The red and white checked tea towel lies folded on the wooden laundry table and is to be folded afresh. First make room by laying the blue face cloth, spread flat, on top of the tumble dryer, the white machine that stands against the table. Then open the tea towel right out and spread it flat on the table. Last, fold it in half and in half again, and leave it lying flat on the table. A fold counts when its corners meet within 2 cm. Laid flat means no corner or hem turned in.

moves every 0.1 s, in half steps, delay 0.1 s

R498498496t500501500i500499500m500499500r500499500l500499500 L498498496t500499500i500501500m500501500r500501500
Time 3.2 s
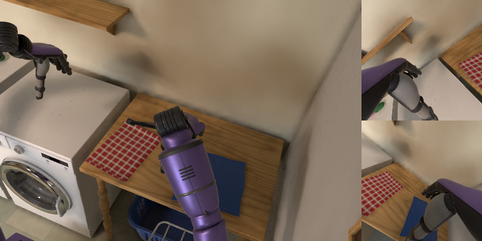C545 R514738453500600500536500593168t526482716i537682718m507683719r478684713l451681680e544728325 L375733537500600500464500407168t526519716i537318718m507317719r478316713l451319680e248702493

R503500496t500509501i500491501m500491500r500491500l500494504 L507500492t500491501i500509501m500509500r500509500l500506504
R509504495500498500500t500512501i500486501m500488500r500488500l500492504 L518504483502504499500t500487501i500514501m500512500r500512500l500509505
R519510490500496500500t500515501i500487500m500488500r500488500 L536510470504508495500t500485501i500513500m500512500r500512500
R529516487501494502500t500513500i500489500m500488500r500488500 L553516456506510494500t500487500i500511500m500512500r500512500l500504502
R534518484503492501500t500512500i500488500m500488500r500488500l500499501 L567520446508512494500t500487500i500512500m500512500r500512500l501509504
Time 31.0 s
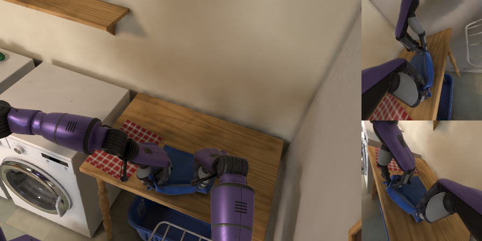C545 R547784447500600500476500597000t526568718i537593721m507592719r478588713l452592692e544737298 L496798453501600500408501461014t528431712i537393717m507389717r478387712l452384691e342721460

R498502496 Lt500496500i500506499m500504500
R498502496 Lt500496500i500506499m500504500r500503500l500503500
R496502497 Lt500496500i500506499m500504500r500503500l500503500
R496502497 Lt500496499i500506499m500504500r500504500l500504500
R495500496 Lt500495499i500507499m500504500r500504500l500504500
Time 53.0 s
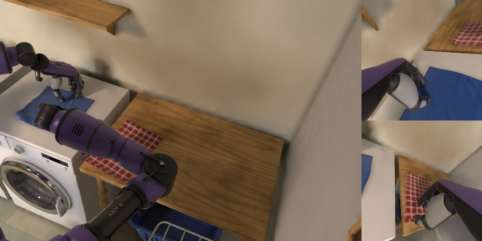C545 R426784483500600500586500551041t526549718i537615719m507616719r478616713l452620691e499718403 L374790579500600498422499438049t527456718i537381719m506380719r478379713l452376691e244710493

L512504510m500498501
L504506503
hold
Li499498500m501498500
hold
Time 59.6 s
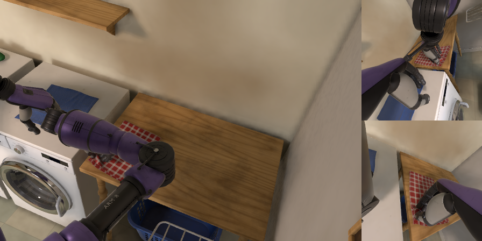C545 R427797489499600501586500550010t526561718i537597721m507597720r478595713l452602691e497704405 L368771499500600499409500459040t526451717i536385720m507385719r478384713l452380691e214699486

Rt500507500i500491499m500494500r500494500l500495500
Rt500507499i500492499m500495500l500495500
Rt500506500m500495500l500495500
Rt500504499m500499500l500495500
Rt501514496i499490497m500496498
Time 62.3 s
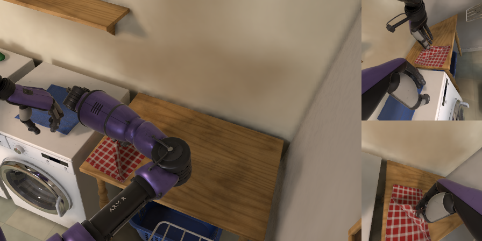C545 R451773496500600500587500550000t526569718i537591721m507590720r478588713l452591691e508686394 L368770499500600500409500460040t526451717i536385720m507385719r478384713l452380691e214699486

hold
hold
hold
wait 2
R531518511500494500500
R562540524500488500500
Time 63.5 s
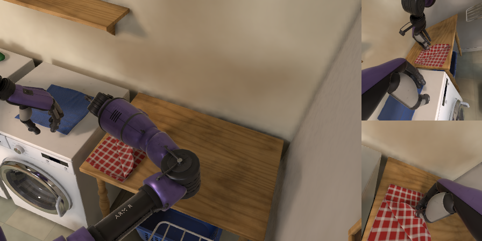C545 R470785504500600498579501561000t526569718i537591721m507590720r478588713l452591691e517692386 L368770499500600500409500460040t526451717i536385720m507385719r478384713l452380691e214699486

R515510503t501500497i500506499m500510499r500510499l500511500
Rt500488499i499507497m500513499r500518500l500516500
R495494496504500498500t500485500i499516500m500516500r500516500l500510500
Rt500487502i500515500m500510501l500510500
Rt500496501i500508501
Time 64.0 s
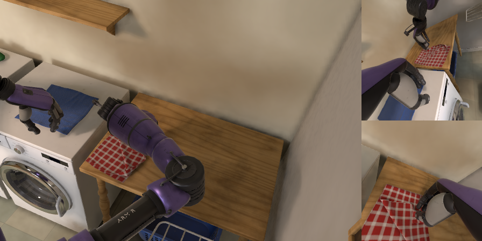C545 R475789506500600500577500564017t526559717i536600719m507604718r478606713l452607691e519695383 L368770499500600500409500460040t526451717i536385720m507385719r478384713l452380691e214699486

hold
Rt500497500i500503500m500503500r500504500l500504500
R491486496t500494500i500506500m500506500r500507500l500507500
R478474493m500506500
R459456488
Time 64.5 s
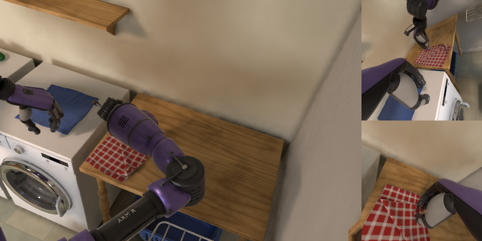C545 R475788506500600500577500564034t526552718i537612719m507612719r478613713l452616691e519694383 L368771499500600500409500460040t526451717i536385720m507385719r478384713l452380691e214699486

R443448478500502500500e471480531
R430460471497504499500
R422478464497506499500
R414500457496508500500
R411514452496510500500e453514552
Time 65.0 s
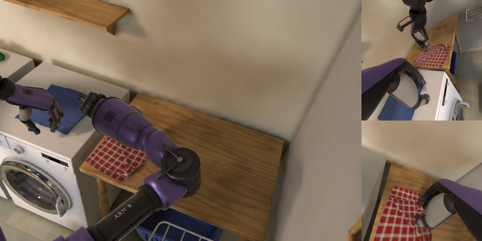C545 R459778500500600502579499561040t526549718i536615720m507615719r478616713l452619691e515689387 L368771499500600500409500460040t526451717i536385720m507385719r478384713l452380691e214699486

R408520451496510500500e448514555
R410518450494510501500e447514553
R414516453494510501500e448516551
R420514456494508501500e446500547
R439512467494506501500e451480535
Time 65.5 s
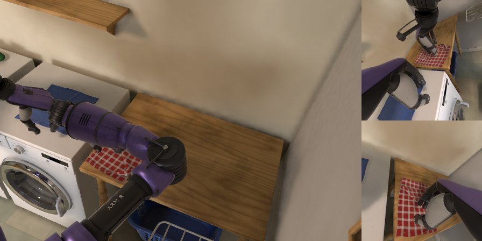C545 R436782488500600503585498552040t526549718i536615720m507615719r478616713l452619691e504690399 L368771499500600500409500460040t526451717i536385720m507385719r478384713l452380691e214699486

R461508478e464490526
R482504487e484506513
R495498496496500502500e494506506
Re501510502
R497498499
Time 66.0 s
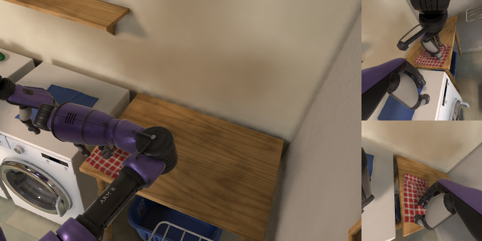C545 R426784482501600501587499549040t526549718i536615720m507615719r478616713l452619691e496686404 L368771499500600500409500460040t526451717i536385720m507385719r478384713l452380691e214699486

hold
hold
hold
R499500498
hold
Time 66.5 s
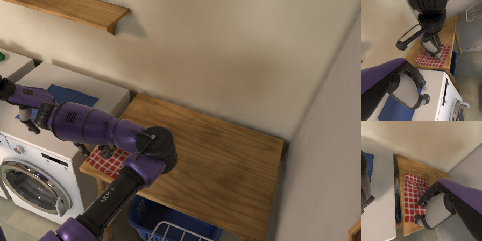C545 R426784483500600500587500549040t526549718i536615720m507615719r478616713l452619691e496686404 L368771499500600500409500460040t526451717i536385720m507385719r478384713l452380691e214699486

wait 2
R499504503
R499512507
R499522514
R500528521
R501530520
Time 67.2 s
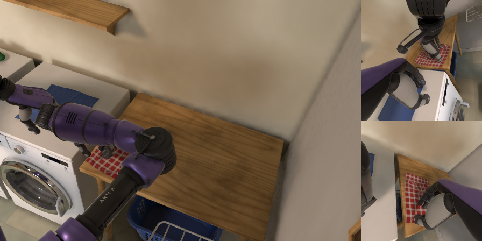C545 R426786484500600500587500549040t526549718i536615720m507615719r478616713l452619691e496688405 L368771499500600500409500460040t526451717i536385720m507385719r478384713l452380691e214699486

R501530515
R500524509
R500520500
R499514498e488516511
R497508499e487508509
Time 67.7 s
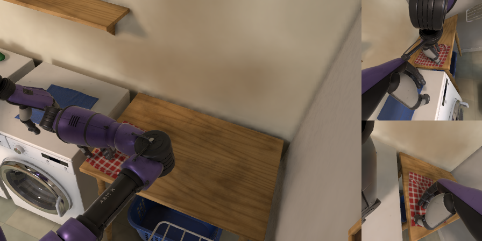C545 R427795489499600500587501550040t526549718i536615720m507615719r478616713l452619691e495693406 L368771499500600499409500459040t526451717i536385720m507385719r478384713l452380691e214699486

hold
hold
hold
hold
R499504498
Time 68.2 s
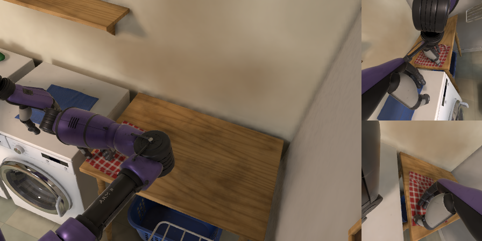C545 R426796489499600501587500550040t526549718i536615720m507615719r478616713l452619691e495693406 L368770499500600499409500459040t526451717i536385720m507385719r478384713l452380691e214698485

R498506496
R501506497
hold
hold
Rt500506500i500495500m500496500r500496500l500495500
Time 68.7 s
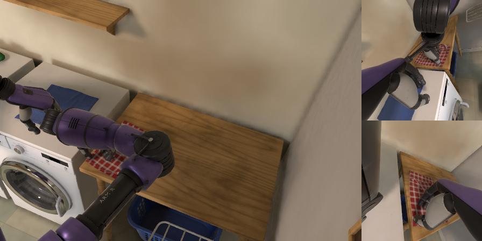C545 R426797489499600501587500550040t526549718i536614720m507615719r478616713l452619691e495693406 L368771499500600499409500459040t526451717i536385720m507385719r478384713l452380691e214698486

Rt500507500i500494500m500495500r500495500
Rt500507500i500494500m500495500r500495500l500495500
Rt500506500i500494500m500495500r500495500l500494500
Rt500505500i500494500m500495500r500495500
Rt500506500i500493500m500495500r500495500l500494500
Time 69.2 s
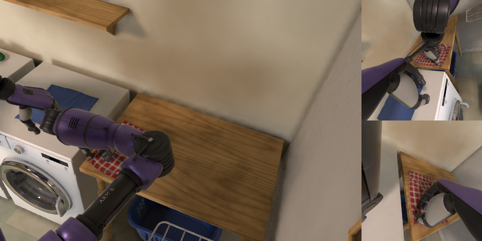C545 R426797489500600501587500550026t526556718i536607720m507608719r478609713l452611691e495693406 L368771499500600499409500459040t526451717i536385720m507385719r478384713l452380691e214698486

Rt500506500i500493500m500495500r500495500l500494500
Rt500507499i500493499m500495500r500495500l500494500
R499504498t500507499i500492499m500495500r500495500l500494500
Rt500507500i500493500m500495500r500495500l500494500
Ri500494500m500495500r500495500l500494500
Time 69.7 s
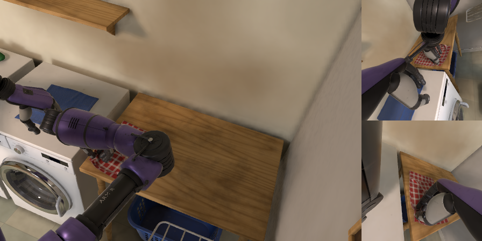C545 R426797489499600501587500550009t526563718i537596720m507600719r478601713l451602691e495693406 L368771499500600499409500459040t526451717i536385720m507385719r478384713l452380691e214698486

Rt501506500i500493500m500494500r500495500l501494500
Rt501501499i500493499m500494500r500495500l501494500
Rm500494500r500495500l500495500
Rm500494500r500495500
Rt501509498i500495498m500499499r500495500
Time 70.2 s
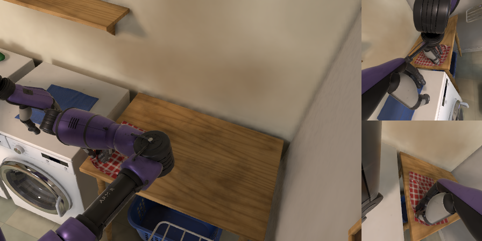C545 R426797489500600501587500550000t525564718i537590720m507591720r478592713l452592691e495693406 L368771499501600499409500459040t526451717i536385720m507385719r478384713l452380691e214699485

Rt502518495i499490497m500499498
Rt503527492i498485495m500497497
Rt503528491i498483494
Rt504527491m501497499
Rm501497499
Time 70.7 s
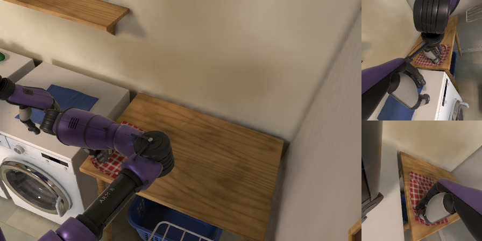C545 R426797489499600501587500550000t524570717i537592721m507588717r478588713l452592691e495693406 L368771499501600499409500459040t526451717i536385720m507385719r478384713l452380691e214698485

hold
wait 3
R504490498
R509476500
R518456504
R528438506e510474488 Le512508505
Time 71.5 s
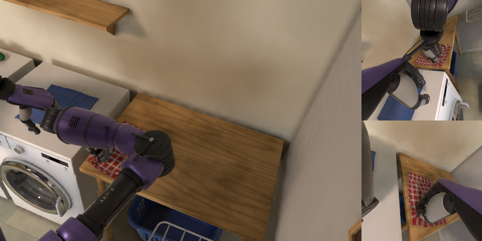C545 R428794489500600501587499550000t524570717i538592721m508588718r478588713l452592691e495692406 L368771499500600499409500459040t526451717i536385720m507385719r478384713l452380691e214698486

R544432511e523472479
R560436515e529478473
R571446519e529486473
R573454518e529492473
R557464513e523496479
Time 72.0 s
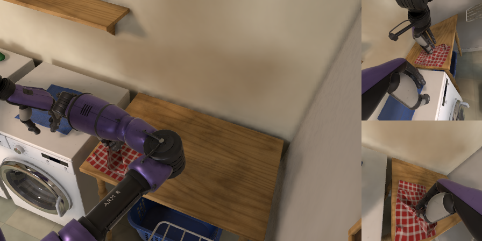C545 R443778494500600499587500550000t524570717i538592721m508588718r478588713l452592691e503683398 L368771499500600500409500460040t526451717i536385720m507385719r478384713l452380691e214698486

R535472506e510498490
R514486501
hold
hold
hold
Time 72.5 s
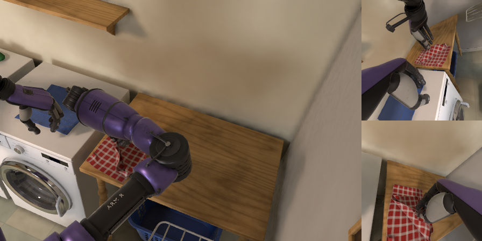C545 R450773496500600500587500550000t524570717i538592721m508588718r478588713l452592691e507680393 L368771499500600500409500460040t526451717i536385720m507385719r478384713l452380691e214698486

hold
hold
hold
hold
hold
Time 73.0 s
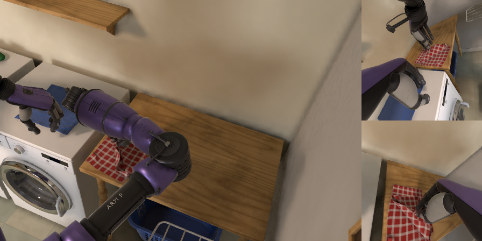C545 R450773496500600500587500549000t524570717i538592721m508588718r478588713l452592691e507680394 L368771499500600500409500460040t526451717i536385720m507385719r478384713l452380691e214698486

hold
hold
hold
hold
hold
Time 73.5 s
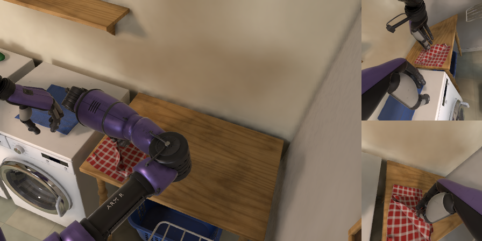C545 R450773496500600500587500549000t524570717i538592721m508588718r478588713l452592691e507680394 L368771499500600500409500460040t526451717i536385720m507385719r478384713l452380691e214698486

R507496496500496500500
R519490492500490500500
R534484487500482500500
R542480482501474502500
R550476480501470502500
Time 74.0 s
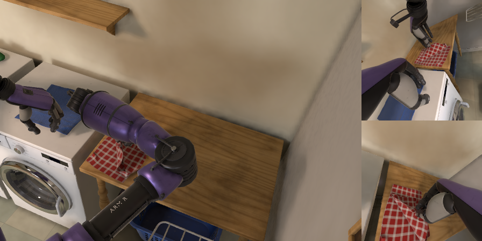C545 R456771494501600500581499559000t524570717i538592721m508588718r478588713l452592691e511680389 L368771499500600500409500460040t526451717i536385720m507385719r478384713l452380691e214699486

R557474479501470502500e556506431
R557474479501470502500e553502429
R557474479501470502500
R554476478501470502500 L504500495
R553478481501472502500 L515504494501498502500
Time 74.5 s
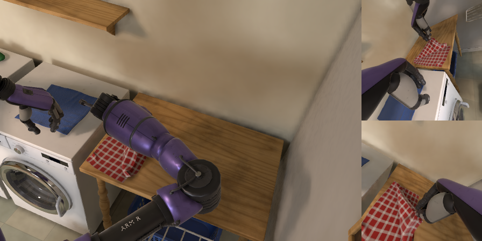C545 R471765489501600499559500581000t524570717i538592721m508588718r478588713l452592691e527679368 L368771499500600500409500460040t526451717i536385720m507385719r478384713l452380691e214698486

R549484481502474504500 L536508487501496502500
R543490484502476504500 L556512482500494500500
R538496487501478502500e520516465 L575518478502492499500e591512526
R534498487501480502500 L586522475503490501500e604514526
R532498488503480501500 L590524473503490501500e607518522
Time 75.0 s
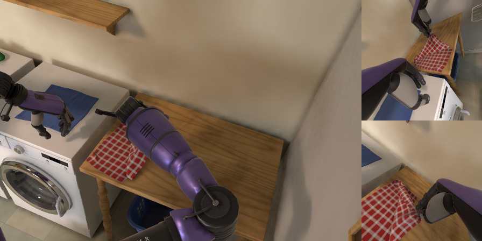C545 R483763486500600499536501593000t524570717i538592721m508587718r478588713l452592691e537682350 L383775495500600499411499454040t526451717i536385720m507385719r478384713l452380691e227699490

R533498485503480501500 L591522472504490498500e606520516
R533498485501480502500 L591520472503490496500e603520511
R531500486501480502500 L588522474503490496500e605524505
R531500490503482501500 L584522476503492496500e596526501
R528500489501484502500 L577520475504492495500e587526497
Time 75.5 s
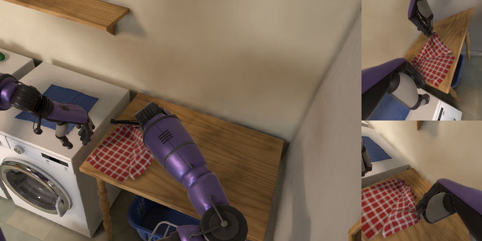C545 R492763483501600500516500599000t524570717i538592721m508587718r478588713l452592691e542686338 L408781489498600498416498445040t526451717i536385720m507385719r478384713l452380691e256701494

R519498490501488502500 L558514481504494495500
R511496494502494499500 L536506487504496495500
R504498495500498500500 L515504494
R498498496500500500500
R499498498
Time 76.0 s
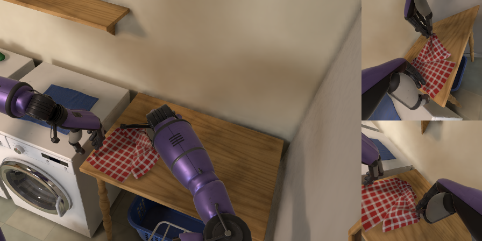C545 R496763481500600500507500600000t524570717i538592721m508587718r478588713l452592691e543687333 L419784486499600500419499442040t526451717i536385720m507385719r478384713l452380691e272703493

hold
L498498496
hold
R498498496
hold
hold
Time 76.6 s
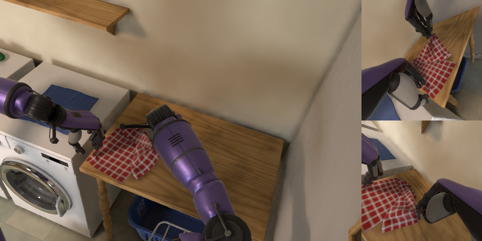C545 R496763481500600500508500600000t524570717i538592721m508587718r478588713l452592691e543687333 L419784486500600500419500442040t526451717i536385720m507385719r478384713l452380691e271704493

hold
L503504501
L508510502
L515520503500498500500
L522528507
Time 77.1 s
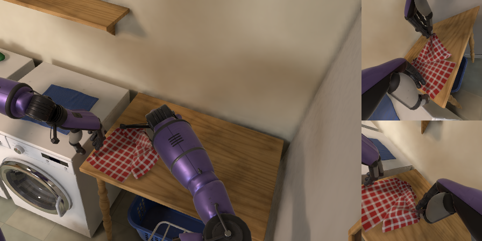C545 R496763481500600500508500600000t524570717i538592721m508587718r478588713l452592691e543687333 L420786487500600500419500442040t526451717i536385720m507385719r478384713l452380691e272704493

L522532507
L518530504501498497500
L510524502501498497500e514524497
L504518500e508520498
L502510499e506516499
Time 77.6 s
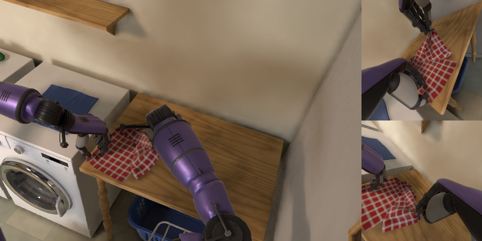C545 R496763481500600500508500600000t524570717i538592721m508587718r478588713l452592691e543687333 L425794489499600499420499441040t526451717i536385720m507385719r478384713l452380691e277709492

L500506496
hold
hold
L499498498
hold
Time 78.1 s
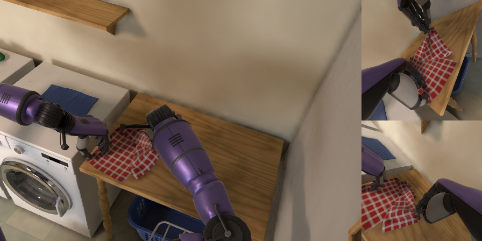C545 R496763481500600500508500600000t524570717i538592721m508587718r478588713l452592691e543688333 L425796489500600500420500440040t526451717i536385720m507385719r478384713l452380691e277710492

hold
L498506496
L498510496
L499508498
hold
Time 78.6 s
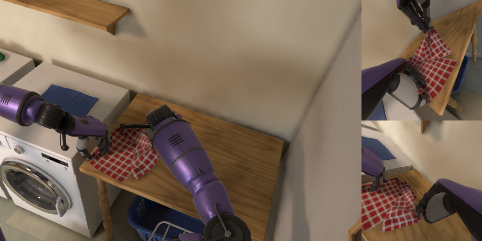C545 R496763481500600500508500600000t524570717i538592721m508587718r478588713l452592691e543688333 L425797489500600500420500440040t526451717i536385719m507385719r478384713l452380691e277711492

hold
L498504496
Lt500496500i500504500m500504500r500505500l500505500
Lt500495500i500505500m500505500r500506500l500506500
Li500505500m500505500r500506500l500506500
Lt500496500i500506500m500505500r500506500l500506500
Lt500496500i500506500m500505500r500506500l500506500
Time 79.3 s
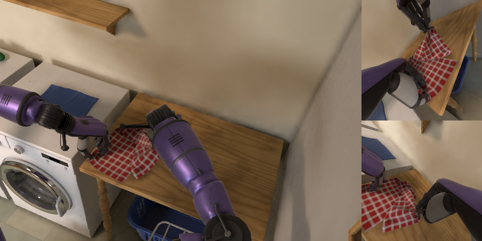C545 R496763481500600500508500600000t524570717i538592721m508587718r478588713l452592691e543688333 L425797489500600500420500440032t526448717i536389720m507390719r478389713l452386691e277711492

Lt500496500i500506500m500505500r500506500l500506500
Lt500496500i500506500m500505500r500506500l500506500
Lt500496500i500507500m500505500r500506500l500506500
Lt500495500i500507499m500505500r500506500l500506500
Lt500495500i500507499m500505500r500506500l500506500
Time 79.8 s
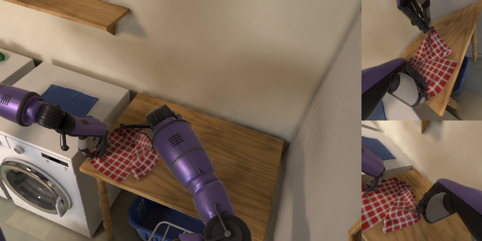C545 R496763481500600500508500600000t524570717i538592721m508587718r478588713l452592691e543688333 L426797489500600500420500440018t526442718i536398720m507398719r478399713l451396691e277711492

Lt500495500i500507500m500505500r500506500l500506500
Lt500495500m500505500r500506500l500506500
Lt500494500i500507500m500505500r500506500l501506500
Lt500494500i500508499m500506500r500505499
Lt500493500m500506500
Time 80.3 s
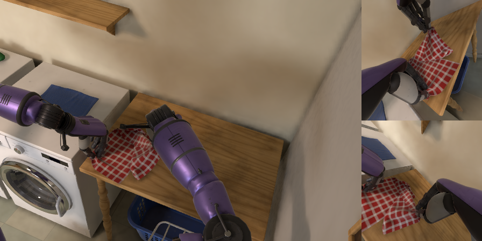C545 R496763481500600500508500600000t524570717i538592721m508587718r478588713l452592691e543688333 L426797489500600500420500440004t526436718i537407720m507405720r478409713l452406692e277711492

Lt500497499m500506499
Lt501487496i499508497m500504498
Lt502477492i499513495m500506496
Lt503469490i498517494m500508496
hold
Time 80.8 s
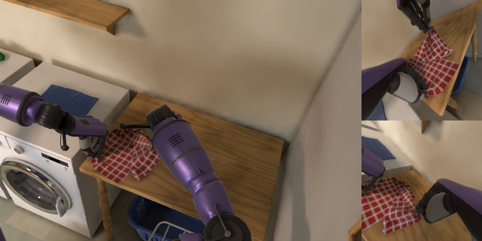C545 R496763481500600500508500600000t524571717i538592721m508587718r478588713l452592691e543688333 L425797489500600500420500441000t526435718i537409720m507409720r478412712l452408691e277711492

hold
hold
hold
hold
L507476501
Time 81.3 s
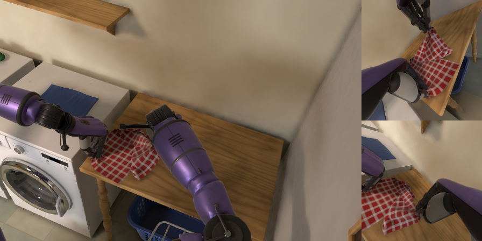C545 R496763481500600500508500600000t524571717i538592721m508587718r478588713l452592691e543688333 L426797489500600500420500441000t526434719i536410721m506409720r478412712l452408691e277711492

L515448503
L520430503
L521430500e527468495
L520434503e528468494
L518438504e522474495
